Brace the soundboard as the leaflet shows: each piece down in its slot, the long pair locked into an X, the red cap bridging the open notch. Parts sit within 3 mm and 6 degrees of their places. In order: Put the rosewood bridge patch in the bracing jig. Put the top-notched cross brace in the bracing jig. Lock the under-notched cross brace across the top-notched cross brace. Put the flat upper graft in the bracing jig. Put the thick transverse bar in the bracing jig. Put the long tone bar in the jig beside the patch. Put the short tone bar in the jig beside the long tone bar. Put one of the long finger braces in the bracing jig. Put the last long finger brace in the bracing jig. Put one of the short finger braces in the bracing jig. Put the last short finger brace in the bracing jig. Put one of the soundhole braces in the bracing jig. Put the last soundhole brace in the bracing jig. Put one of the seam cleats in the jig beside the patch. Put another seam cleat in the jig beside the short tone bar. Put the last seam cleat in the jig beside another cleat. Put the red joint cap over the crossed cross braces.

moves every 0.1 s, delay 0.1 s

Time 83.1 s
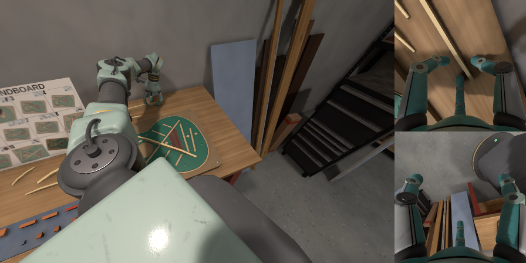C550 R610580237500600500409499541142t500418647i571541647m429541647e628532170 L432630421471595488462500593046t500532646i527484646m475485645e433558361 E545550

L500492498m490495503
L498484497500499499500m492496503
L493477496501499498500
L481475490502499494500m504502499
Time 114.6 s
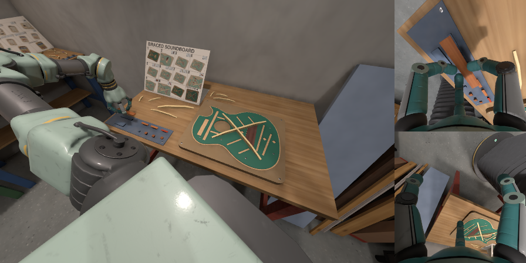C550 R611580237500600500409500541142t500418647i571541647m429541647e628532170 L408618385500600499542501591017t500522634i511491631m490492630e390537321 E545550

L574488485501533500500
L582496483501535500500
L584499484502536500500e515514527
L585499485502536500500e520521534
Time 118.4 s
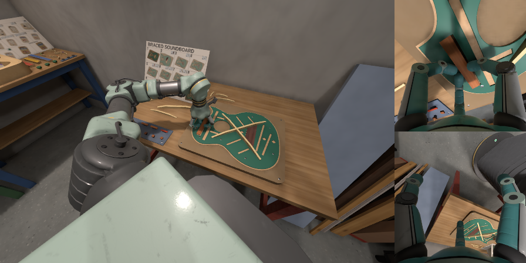C550 R610580237500600500409499541142t500418647i571541647m429541647e628532169 L508628370507600505592495461017t500522634i511492631m491492630e433575359 E545550

L500501496498501499500
L499501498496500497500
L499502499495500496500
L499502500495500496500
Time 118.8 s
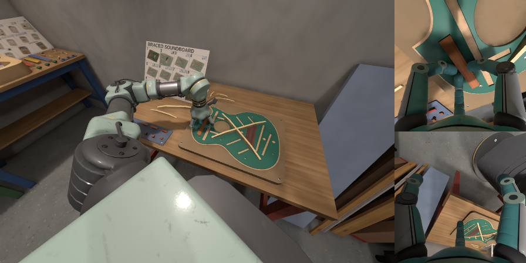C550 R610580237500600500409499541142t500418647i571541647m429541647e628532169 L508629369509600502592493461017t500522634i511491631m491491630e433575358 E545550

L499501500496500496500
L499500501
L499500501499500498500
hold
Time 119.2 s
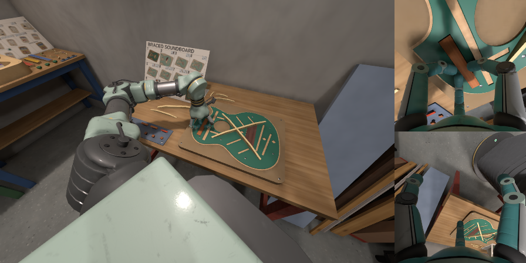C550 R610580237500600500409499541142t500418647i571541647m429541647e628532170 L508629369513599498591487461017t500522633i511491631m491491630e431575358 E545550

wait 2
Lt500494497i499503499
Lt500497498i502501500m497501501
Lt500502499i509497502m490497502
Lt500505500i513495502m486495503
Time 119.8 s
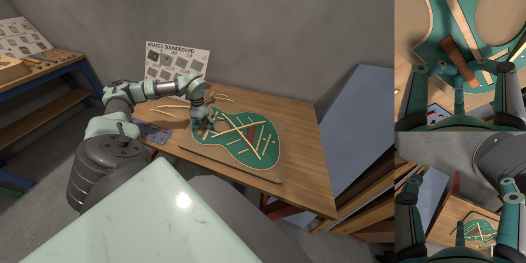C550 R610580237500600500409499541142t500418647i571541647m429541647e628532170 L508629370513599498591487461017t500523633i511491630m491491630e431575358 E545550

Lt500506501i513494502m485494503
Lt500504500i510495502m487494503
Li507496502m489495503
Li505497501m491495503
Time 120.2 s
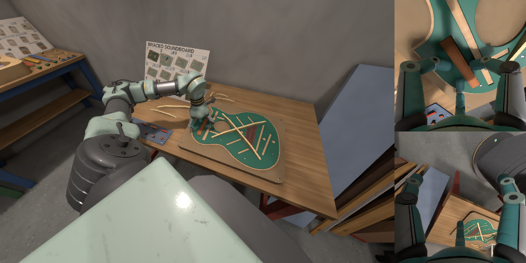C550 R610580237500600500409499541142t500418647i571541647m429541647e628532170 L508629370513599498591487461038t500528633i524486632m478487631e431575358 E545550

Li504498501m492496503
Lm493496503
Lm494497504
Li501499502m495497504
hold
L499500498i500500502m495497504
L499498498m496497504
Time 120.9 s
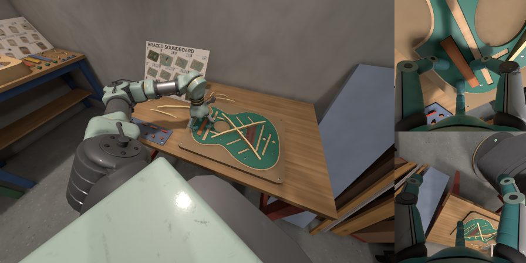C550 R610580237500600500409499541142t500418647i571541647m429541647e628532170 L508628370513599498591487461043t500528633i527485632m474486632e431575358 E545550

L499495498i499500501m496497504
L499490499m497497504
L500481499501500504500i498501499
L500472499501500507500m501500500
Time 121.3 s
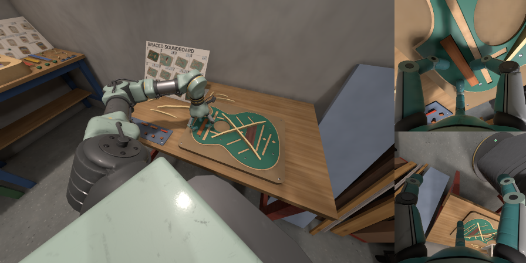C550 R610580237500600500409499541142t500418647i571541647m429541647e628532169 L508627369513599497591487461045t500528633i526485634m472484635e431574358 E545550

L501466498502500510500m504502497
L501466497502500511500m504503497
L500475497502500508500
L499485498
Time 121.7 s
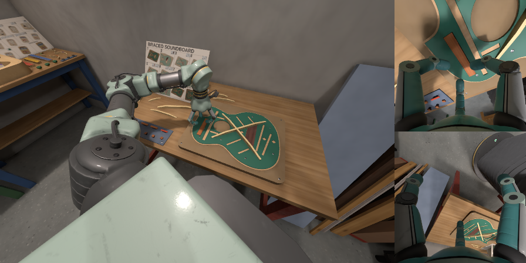C550 R610580237500600500409499541142t500418647i571541647m429541647e628532169 L508618369504600499592496461042t500528633i525486633m474485634e436570361 E545550

hold
hold
hold
hold
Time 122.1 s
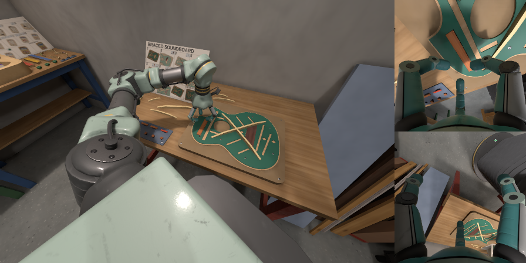C550 R610580237500600500409499541142t500418647i571541647m429541647e628532169 L508614369500600500592500461041t500528633i525486633m475486633e438568362 E545550

Lt500502502i501499502m499499502
L500499499t500513510i511494510m489494510
Lt500527514i528484515m472484515
Lt500545511i538478511m463478511
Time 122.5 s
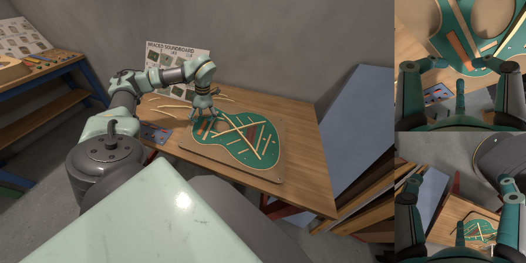C550 R610580237500600500409499541142t500418647i571541647m429541647e628532169 L508614369500600500592500461056t500536640i531482640m469482640e438568362 E545550

Lt500536505i533481504m467481504
Lt500524499i521488498m479488498
Lt500511498i509495498
hold
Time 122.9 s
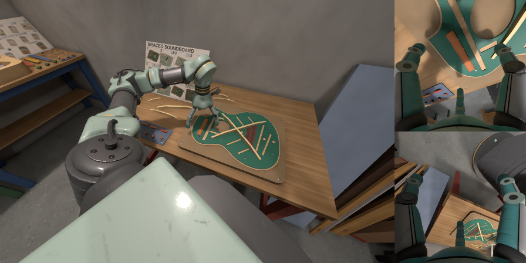C550 R610580237500600500409499541142t500418647i571541647m429541647e628532169 L508614369500600500592500461142t500578647i569460647m431460647e439568362 E545550

hold
L490499508500489500500t500488500i493504500m507504500
L481499518500476500500t500486500i490506500m511506500
L470499529500461500500t500488500i490506500m510506500
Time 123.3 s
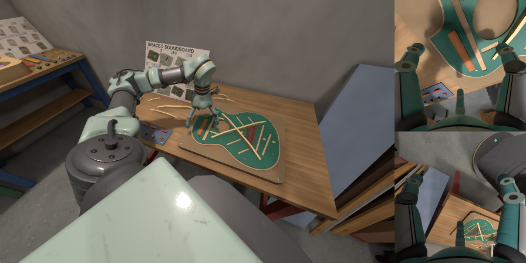C550 R610580237500600500409499541142t500418647i571541647m429541647e627532169 L506614370500600500594500466136t500575647i566462647m434462647e438568362 E545550

L465498536500452500500t500493500i491505500m510506500
L461498541500446500500t500495500i490505500m510506500
L460498543500444501500t500495500i490505500m510506500
L460498544500444501500t500495500i491505500m510506500
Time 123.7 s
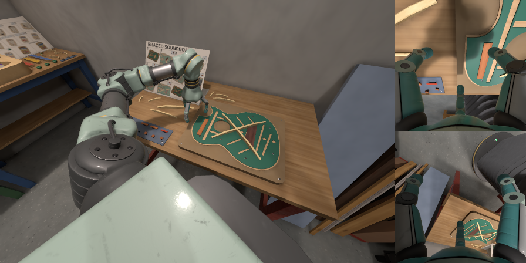C550 R610580237500600500409499541142t500418647i571541647m429541647e628532169 L495614383500600499598500521109t500564647i554469647m447469647e431567359 E545550

L461498544500444500500t500493500i491506500m510506500
L461499543501444500500t500492500i490506500m510506500
L461498541501443500500t500492500i490506500m510506500
L461499540501443501500t500492500i490506500m510506500
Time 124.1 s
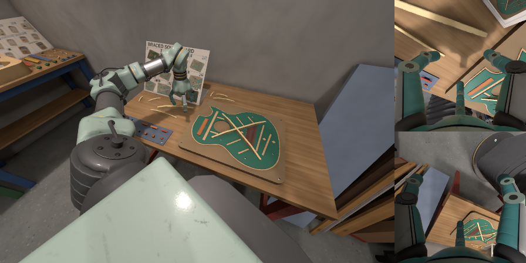C550 R610580237500600500409499541142t500418647i571541647m429541647e628532169 L482614398500600499565501576086t500556647i543475647m459476647e426566357 E545550

L462500538500446501500t500492500i490506500m511506500
L469508531500458501500t500491500i489506500m511506500
L479515521501472500500t500489500i489506500m511506500
L489517511501485500500t500488500i489506500m510506500
